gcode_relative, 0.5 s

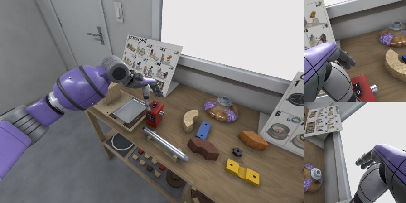R 530 -333 396, 42 -9 -90, 71 65 26, 96, tips 15 -12 123, 21 106 124, 4 106 125, -13 107 122. L 563 131 139, -9 -36 -93, -97 23 0, 92, tips 15 7 124, 21 -100 126, 4 -101 125, -13 -101 122. Base. Head 17 42. Camera 167 24 499, 72 22 -66, 29 -96 0

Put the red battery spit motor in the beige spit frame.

T2 G91 G1 X-0.1 Y0.4 Z-21.1 A0.0 B0.0 C0.0 S92.2
